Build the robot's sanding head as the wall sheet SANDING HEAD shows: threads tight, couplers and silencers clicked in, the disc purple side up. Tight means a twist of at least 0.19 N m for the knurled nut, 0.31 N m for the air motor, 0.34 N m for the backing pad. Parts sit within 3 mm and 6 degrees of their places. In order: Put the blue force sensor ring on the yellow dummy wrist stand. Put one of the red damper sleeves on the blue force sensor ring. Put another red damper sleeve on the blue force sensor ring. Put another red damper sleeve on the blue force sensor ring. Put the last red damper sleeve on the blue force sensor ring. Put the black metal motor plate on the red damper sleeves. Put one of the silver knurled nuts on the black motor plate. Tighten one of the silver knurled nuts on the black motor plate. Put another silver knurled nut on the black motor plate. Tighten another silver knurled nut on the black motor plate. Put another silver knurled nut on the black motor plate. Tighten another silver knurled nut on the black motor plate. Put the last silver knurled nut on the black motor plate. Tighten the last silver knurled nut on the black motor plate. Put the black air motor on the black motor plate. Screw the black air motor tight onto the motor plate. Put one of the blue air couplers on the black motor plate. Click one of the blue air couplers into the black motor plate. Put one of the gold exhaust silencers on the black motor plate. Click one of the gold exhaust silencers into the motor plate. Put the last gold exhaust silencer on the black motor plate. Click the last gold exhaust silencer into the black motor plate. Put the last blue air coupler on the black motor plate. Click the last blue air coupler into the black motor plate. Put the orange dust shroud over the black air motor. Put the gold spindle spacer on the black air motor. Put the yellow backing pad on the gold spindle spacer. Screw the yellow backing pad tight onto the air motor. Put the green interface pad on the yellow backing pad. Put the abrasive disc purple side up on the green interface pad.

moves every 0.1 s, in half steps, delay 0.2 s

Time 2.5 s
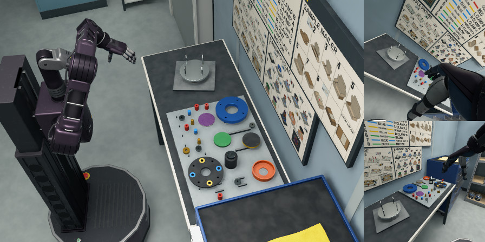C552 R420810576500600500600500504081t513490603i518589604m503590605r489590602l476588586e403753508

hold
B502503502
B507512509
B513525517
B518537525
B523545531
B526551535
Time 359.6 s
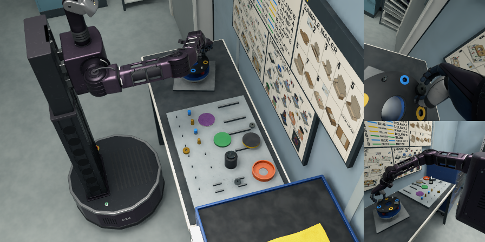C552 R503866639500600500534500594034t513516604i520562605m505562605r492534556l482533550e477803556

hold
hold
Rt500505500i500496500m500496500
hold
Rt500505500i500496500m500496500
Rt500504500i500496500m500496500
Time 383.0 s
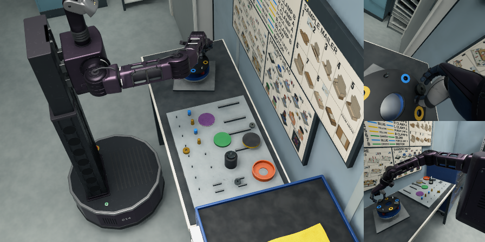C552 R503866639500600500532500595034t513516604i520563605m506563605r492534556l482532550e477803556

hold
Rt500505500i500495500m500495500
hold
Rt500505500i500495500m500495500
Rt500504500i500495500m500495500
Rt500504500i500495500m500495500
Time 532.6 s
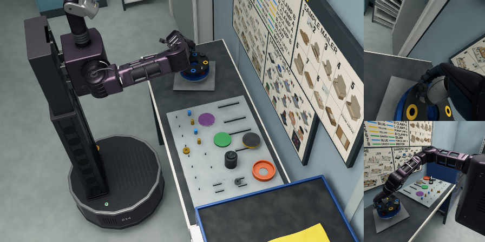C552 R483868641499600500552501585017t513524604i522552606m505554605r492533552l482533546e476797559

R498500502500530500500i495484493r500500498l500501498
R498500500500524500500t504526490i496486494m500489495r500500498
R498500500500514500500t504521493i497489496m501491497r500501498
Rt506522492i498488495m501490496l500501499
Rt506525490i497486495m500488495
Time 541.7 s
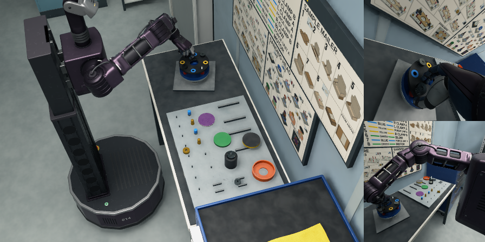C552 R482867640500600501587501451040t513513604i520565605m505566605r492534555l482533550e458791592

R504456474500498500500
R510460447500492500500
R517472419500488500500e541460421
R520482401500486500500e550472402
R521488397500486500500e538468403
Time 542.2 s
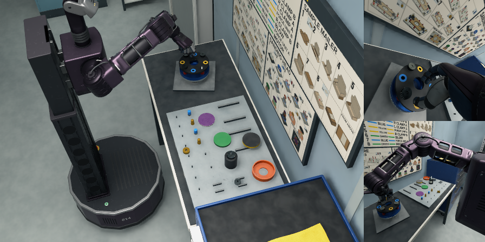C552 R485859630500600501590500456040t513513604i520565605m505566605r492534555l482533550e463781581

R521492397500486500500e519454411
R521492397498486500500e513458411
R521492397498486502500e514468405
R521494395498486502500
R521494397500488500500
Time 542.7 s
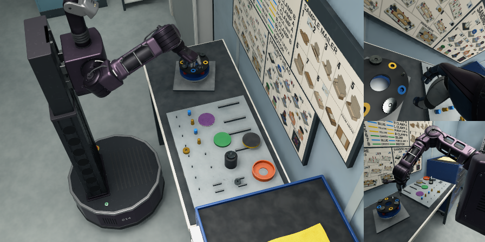C552 R490856606500600501594500466040t513513604i520565605m505566605r492534555l482533550e469773562

R520494399500490500500
R518496399498492500500e497502387
R519496397498494500500e489506389
R521498397500494500500e484516380
R521498397500494500500e476530374
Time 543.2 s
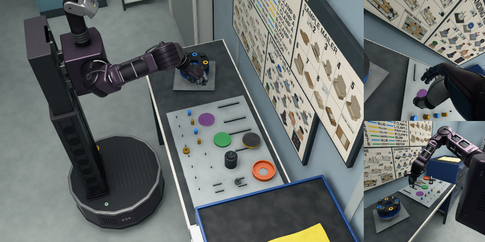C552 R496855577500600501597501476040t513513604i520565605m505566605r492534555l482533550e469770528

R521502397498494500500e469552365
R521502397498494500500e457570364
R521500395e443578369
R521498393500496498500e430582380
R521498395500494498500e422578395
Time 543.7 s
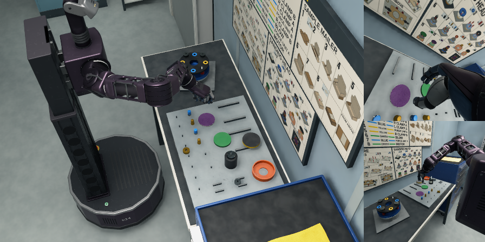C552 R501855553499600501598501481040t513513604i520565605m505566605r492534555l482533550e463780502

R519498395500494500500e421570415
R519500395498494500500e423560431
R521498397498494500500e426552446
R521498395498494500500e431540458
R521500397500494500500e441534467
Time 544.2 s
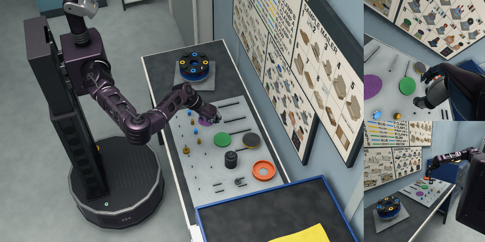C552 R506855526499600501599501486040t513513604i520565605m505566605r492534555l482533550e444798477

R522500399500494498500e452524476
R528502402
R538510405498498500500
R546518409498498500500
R553522414
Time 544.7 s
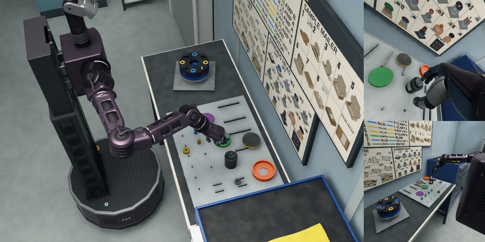C552 R513856497499600501600501490040t513513604i520565605m505566605r492534555l482533550e430806469

R553524416
R552532424
R547542436
R536552459
R524560480
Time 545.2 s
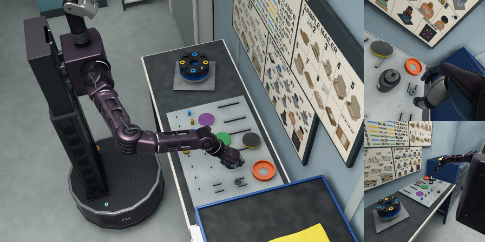C552 R526864476499600501600501491040t513513604i520565605m505566605r492534555l482533550e438804473

R516558497
R510550503
R506534504
R502520504e507518507
R500508504
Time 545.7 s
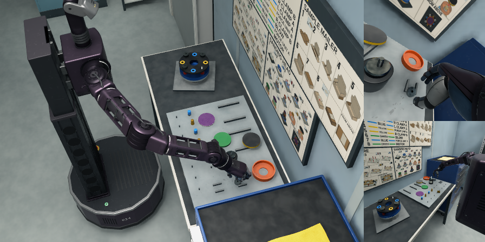C552 R530877473499600500600501491040t513513604i520565605m505566605r492534555l482533550e445806478

R498502502
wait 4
R498498506
hold
hold
hold
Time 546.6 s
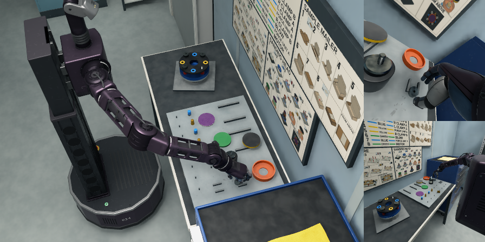C552 R531879474500600500600500491040t513513604i520565605m505566605r492534555l482533550e446808478

Ri500502500m500499500
Rt500495501i499507501m499492497
Rt500486501i496515501m499478483
Rt500480499i495518499m500474467
Rt500483498i495515498m501482464
hold
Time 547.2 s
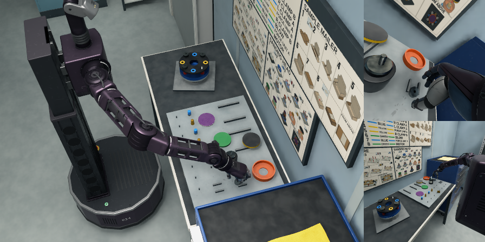C552 R531879474500600500600500491049t513500605i516580606m504543587r492534555l482533550e446808478

Rm500499491
Ri499501500m500500497
hold
Rt500503501i499497501
R498500502t500510503i500491503m500500498r500500498l500500499
R498504504t500504501i500495501m500500499r500499500l499500500
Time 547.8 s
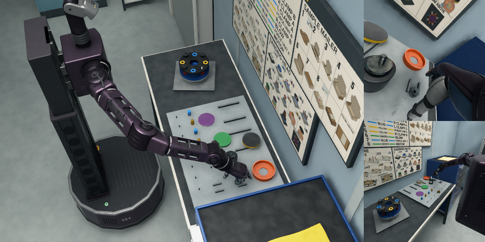C552 R531879474500600500600500491060t513490603i513588604m505537563r492534555l482533550e446808478

R498506504t500503501l499500500
R498508502t500508501i500493501m500500499r500500499l500500499
R498510502t500503500i500498500m500500501r500501500l501500500
R498510502t500508499i500491499r500500501
R498508502t500506499i500493499r500500501
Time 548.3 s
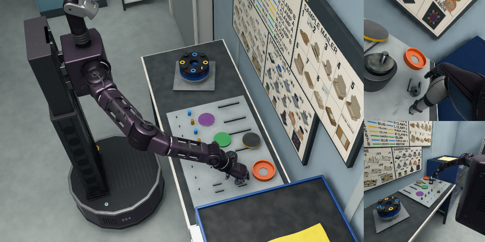C552 R531881474500600500600500491044t513501606i513577607m505537561r492534554l482533549e446809479

R498508502t500507499i500492499
R498506504t500509500
Rt500508500i500495500
R500500504t500502500i500495500
Rt500502500
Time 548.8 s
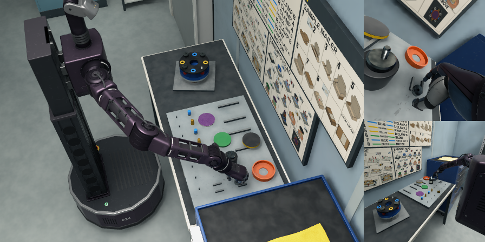C552 R531883474500600500600500491027t513512605i513567605m505537563r492534555l482533550e447810479

hold
R498500502t501511498i501490498m500500498r500500499l500500499
Rt500503500i500498500m500499500r500500501l500500501
Rt500509498i500492499m500500499r500500499l500500499
Rt499497500i499504501m500500501r500500501l500500501
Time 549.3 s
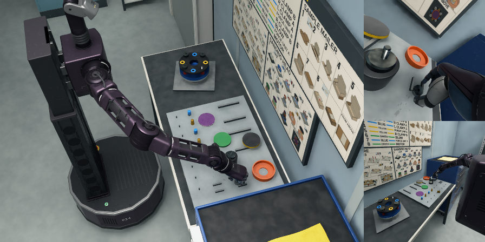C552 R531883474500600500600500491017t513518604i513559604m505537562r492534555l482533549e447810479

hold
hold
Rt500497501i500503500
hold
R498500502t500497500i500503500
R498502502
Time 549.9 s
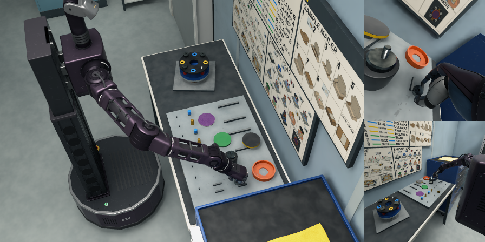C552 R531883474500600500600500491022t512516604i513563605m505537562r492534556l482533551e447810479

R498502502t500497500i500503500
hold
R498500502i500501500
hold
hold
hold
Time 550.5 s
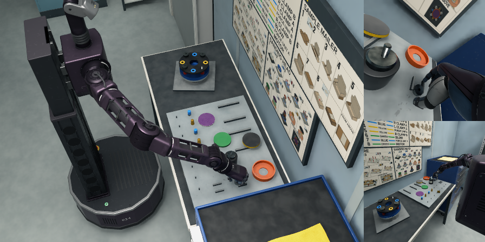C552 R531884474500600500600500491027t512512605i513567605m505537562r492534556l482533551e448810479

Rt500501500i500499500
R498500502
R498502502t500504500i500497500r500500499l500500499
R498504502t501512499i501489499m500500498r500500498l500500498
R498504502t500505500i500495500m500500499r500500499l500500499
R498506502t500499500i500501500m500500501r500500501l500500501
R498506502m500500501r500500501l500500501
R498506504
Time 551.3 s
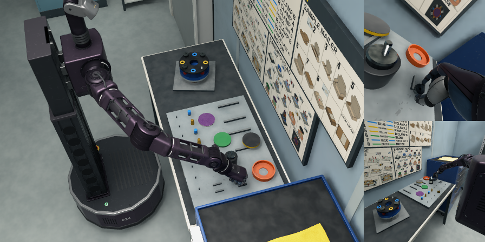C552 R531885474500600500600500491016t513520604i513559605m505537561r492534555l482533549e448811480

R498504504
R498504502
hold
R498500502
hold
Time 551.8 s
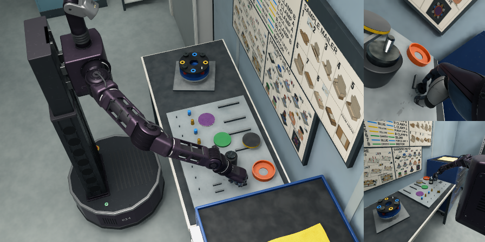C552 R531887474500600500600500491021t512516605i513563605m505537562r492534555l482533550e449811480

Ri499500500
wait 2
Rt500505500i500496500
hold
Rt500505500i500496500
Rt500504500i500496500
Rt500504500i500496500
Rt500504500i500495500
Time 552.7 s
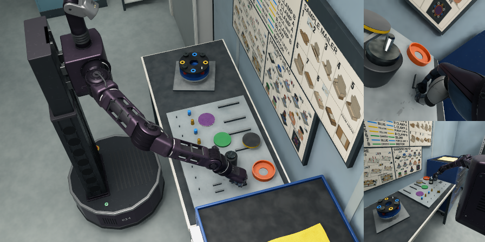C552 R531887474500600500600500491014t513521605i513559605m505537562r492534555l482533550e448811480

Rt500502499i500498499
Rt501506498i501494498m500500499r500500499l500500499
Rt501510497i501490497m500500497r500500497l501500498
hold
Rm500500497r500500497l501500498
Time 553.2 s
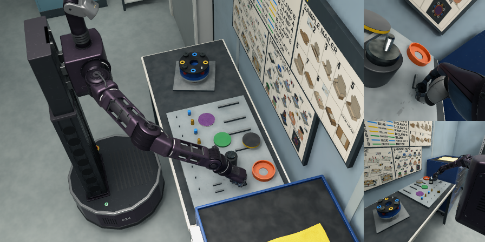C552 R531887474500600500600500491011t513523604i513557605m505537562r492534555l482533550e449811480

Rm500500497l501500498
Rr500500498l500500498
Rm500500497r500500498l500500498
hold
Rm500500498r500500498l500500498
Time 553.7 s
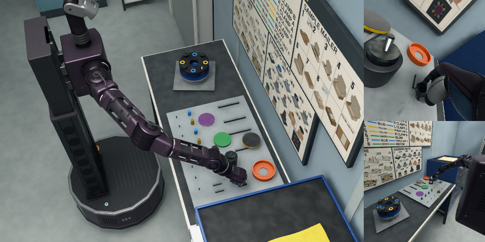C552 R531887474500600500600500491010t513523604i512556605m506537556r492533551l483533546e449811480

Rm500500498
R498496502
R496494502i502491498m500501498r500501499l500501499
R494492501
R494490501
R496490502
R496490502t500509498r499501499l500501499
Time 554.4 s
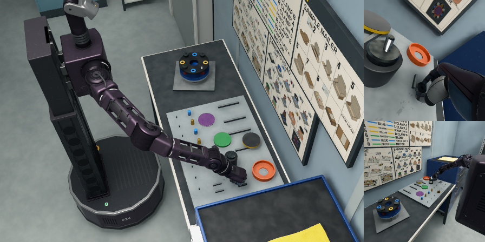C552 R530886474500600500600500491011t513524604i513556605m506538553r492534548l482534544e448811480

R496488502
R496488504
R496490504
R496492502
hold
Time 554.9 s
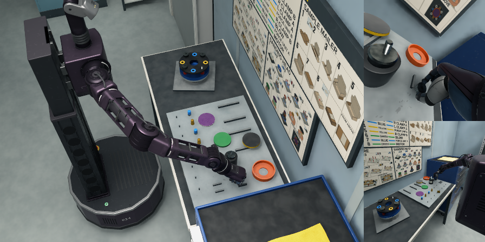C552 R530884474500600500600500491011t512524604i513556605m506538553r491535547l482535543e447810479

R498494502
hold
hold
hold
R496492502
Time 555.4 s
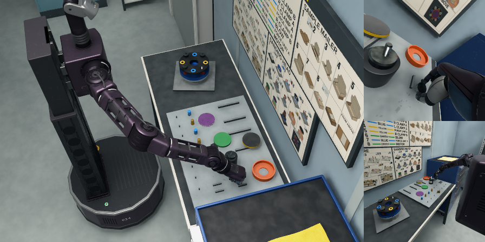C552 R530883474500600500600500491011t512524604i513556605m506538553r491535547l482535543e446810478

R494484501
R490472503
R488460503
R484448501t502509498r500501499
R482442503
R479442506
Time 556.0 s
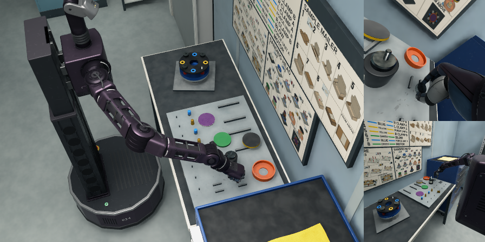C552 R528877473500600500600500491011t512524604i513556605m506538553r491535547l482535543e441807475

R479448512
R474456520500498500500
R469464530500496500500
R463472539
R462478547500496502500
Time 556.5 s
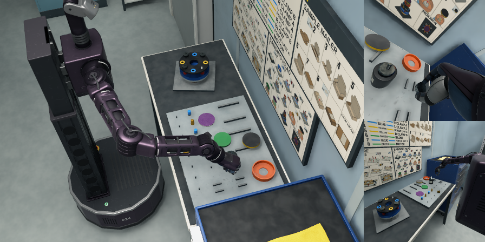C552 R523864476500600500600500492011t513524604i513556605m506538552r491536547l482535542e432807470

R462482549500494502500
R462482549502494500500
R464484549502494500500
R468486552500494500500
R475490554500492502500
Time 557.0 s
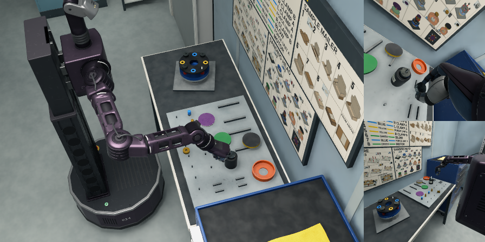C552 R513859487500600500600500496011t513524604i513556605m506538552r491536547l482535542e425808468

R481492557500488502500
R487496561500486500500
R491498563500486500500
R493500564502484500500
R493500564502484500500
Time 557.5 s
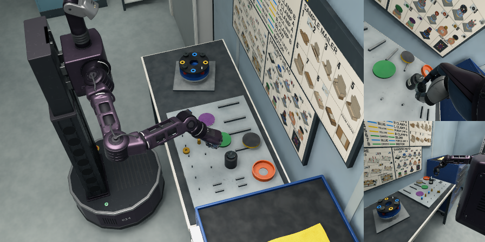C552 R508857500500600500600500504011t513524604i513556605m506538552r491536547l482535542e425808468

R493498564500486500500
R493496564500486500500
R493498562500486500500
R491498563500486500500e527486512
R491500563500486500500e529484514
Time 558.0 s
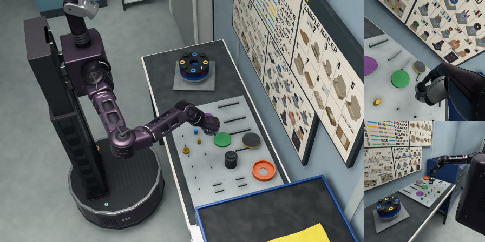C552 R507857517500600500598500518011t513524604i513556605m506538552r491536547l482535542e432806470

R491500563500484500500
R493500564502484500500
R493498564502486500500
R493498564500486500500
R493500566500486500500e536488525
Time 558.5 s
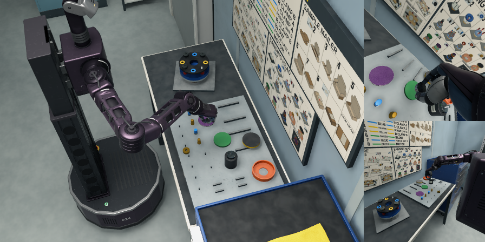C552 R505857533500600500595500531011t513524604i513556605m506538552r491536547l482535542e441803475

R493500564500486500500e538486527
R493500564500486500500e538486529
R491500563500486500500
R491500563500486500500
R491498563500486500500t500509498
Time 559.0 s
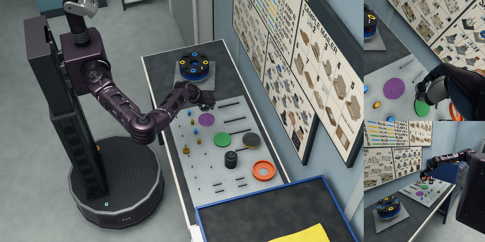C552 R503857549500600500591500542011t513524604i513556605m506538552r491536547l482535542e451800482

R493498564500484500500
R493498562500484500500
R495498562502484500500
R495498562502482500500
R495498564502478500500e531488543
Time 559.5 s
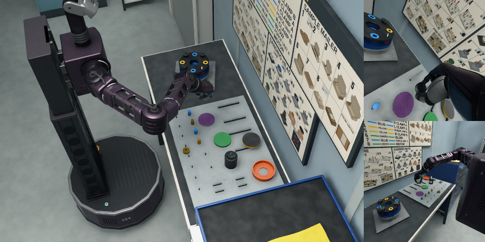C552 R502857565499600500584501554011t513524604i513556605m506538552r491536547l482535542e460799491

R495498564500476500500
R497498564500476500500
R497498564502476500500
R499498562502478500500
R499498562502478500500
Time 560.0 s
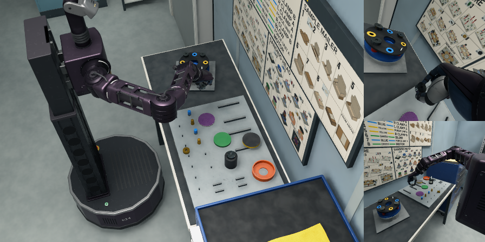C552 R501857579499600500574501568011t513524604i513556605m506538552r491536547l482535542e466797500

R499500564502476500500
R499500564502476500500
R497498564502476500500
R497498562500478500500
R497500562500478500500
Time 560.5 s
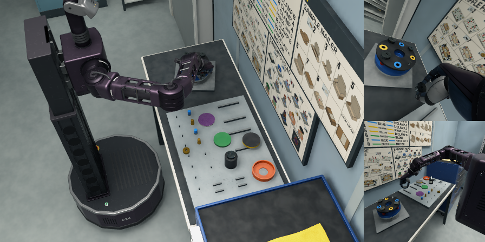C552 R502857597498600501557500582011t513524604i513556605m506538552r491536547l482535542e474797515

R497504560502478500500
R497506558502478500500
R498510552502484500500e510506549
R496514544e507504541
R497514532e505508533
